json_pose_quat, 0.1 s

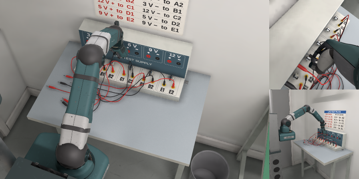R 709 126 147, 17 62 -76, 9 -78 -62, 0, tips 18 36 106, 19 55 108, 7 45 62. Base. Camera -316 -374 1517, 52 20 -83, 36 -93 0
{"arm": {"position": [0.709, 0.126, 0.147], "rotation": [0.331, -0.938, -0.014, -0.098], "gripper": 0.000, "thumb": [0.018, 0.036, 0.106], "index": [0.019, 0.055, 0.108], "middle": [0.007, 0.045, 0.062]}, "base": [0.000, 0.000, 0.000]}

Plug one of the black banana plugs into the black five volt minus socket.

{"arm": {"rotation": [0.332, -0.938, -0.014, -0.098], "thumb": [0.019, 0.042, 0.103], "index": [0.020, 0.048, 0.104], "middle": [0.007, 0.044, 0.063]}}
